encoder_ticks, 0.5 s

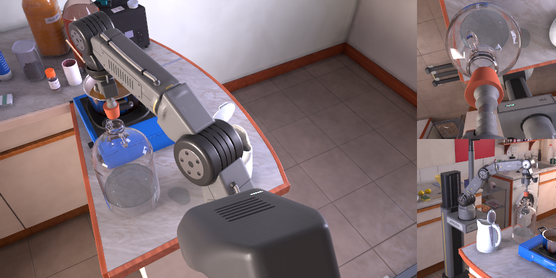R joints -7 33 17 47 -9 101 19, 585 137 378, 0 0 -100, 0 -100 0, 0. Torso joints 535. Base. Camera -134 239 996, 60 -31 -74, -46 -89 -1
1973,2423,2239,2578,1942,3202,2263,0,535,0,0,2048

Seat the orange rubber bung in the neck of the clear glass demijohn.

1977,2407,2241,2623,1946,3174,2269,0,535,0,0,2048
